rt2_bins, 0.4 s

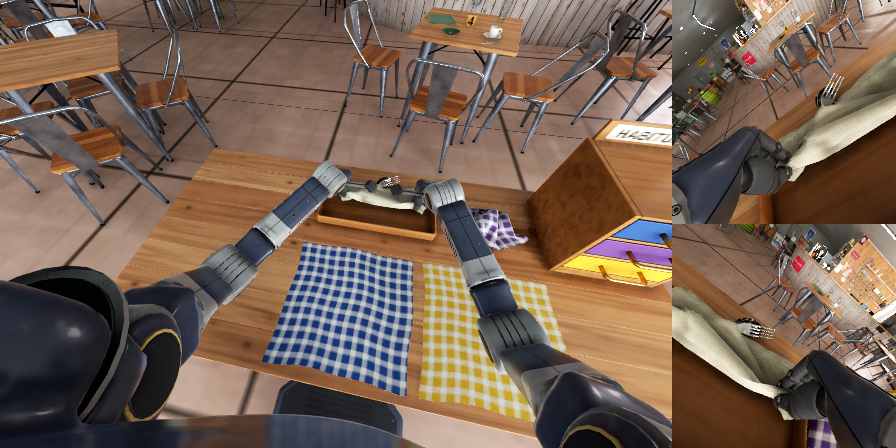R 657 -135 46, 10 -1 -99, 99 -1 10, 0, tips 15 41 125, 22 52 126, 4 49 126, -13 46 122, -28 49 110. L 657 102 45, 10 0 -100, -100 0 -10, 0, tips 16 -49 122, 25 -59 128, 4 -47 124, -12 -47 122, -27 -49 110. Base. Head 12 54. Camera 106 15 661, 57 12 -81, 20 -98 0

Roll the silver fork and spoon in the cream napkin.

0 128 128 129 128 128 128 254 128 128 128 128 128 128 128 128 128 128 128 128 128 128 128 128 128 130 128 128 128 255 129 126 127 127 130 127 128 129 128 128 128 128 128 128 128 128 128 128 128 128
